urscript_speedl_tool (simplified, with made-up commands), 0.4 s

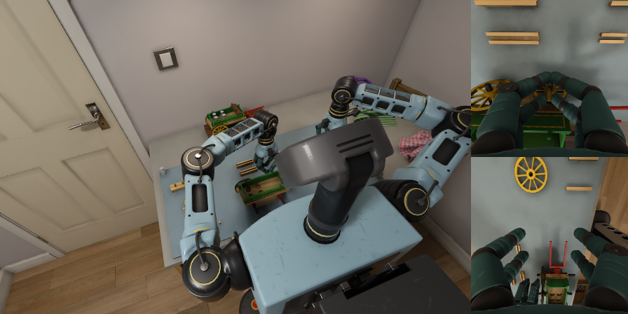R 300 644 636, 0 100 0, 35 0 -94, 64, tips 19 -40 131, 19 41 131, -19 40 131, -19 -40 131. L 65 747 615, 2 99 -12, 95 2 33, 0, tips 19 7 129, 19 -4 128, -19 -10 130, -19 9 130. Base. Camera 1629, -6 74 67, 100 8 0

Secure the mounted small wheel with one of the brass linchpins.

right: speedl(in_tool([0.000, 0.000, 0.000, 0.00, 0.00, 0.00]), a=5)
right: rq_move(108)
right: set_thumb([0.000, 0.000, 0.000])
right: set_index([0.000, 0.000, 0.000])
right: set_middle([0.000, 0.000, 0.000])
right: set_ring([0.000, 0.000, 0.000])
left: speedl(in_tool([-0.004, 0.004, 0.010, -0.02, 0.00, 0.00]), a=5)
left: rq_move(255)
left: set_thumb([0.000, 0.000, 0.000])
left: set_index([0.000, 0.000, 0.000])
left: set_middle([0.000, 0.000, 0.000])
left: set_ring([0.000, 0.000, 0.000])
set_base([0.000, 0.000, 0.000])
